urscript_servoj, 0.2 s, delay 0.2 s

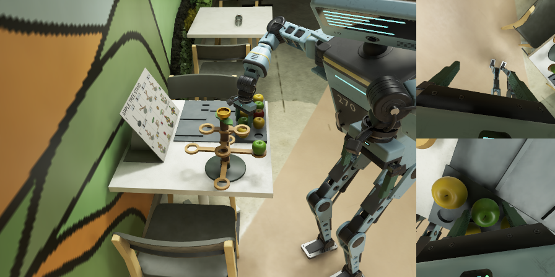R joints 105 93 -117 119 -111 54 17, 313 -469 772, 8 2 -100, 27 -96 0, 72. L joints 4 132 33 102 129 -88 31, 435 350 1176, 0 0 -100, 0 -100 0, 110. Torso joints 431. Base. Camera 963 743 1749, -28 -74 -61, -92 39 -5
servoj([1.8248, 1.6161, -2.0499, 2.0793, -1.9405, 0.9386, 0.3051]) # right
rq_move(87) # right
servoj([0.0683, 2.3005, 0.5813, 1.7865, 2.2579, -1.5334, 0.5450]) # left
rq_move(0) # left
set_torso([0.431])
set_base([0.000, 0.000, 0.0000])

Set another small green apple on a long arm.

servoj([1.8225, 1.6135, -2.0511, 2.0764, -1.9423, 0.9344, 0.3068]) # right
rq_move(180) # right
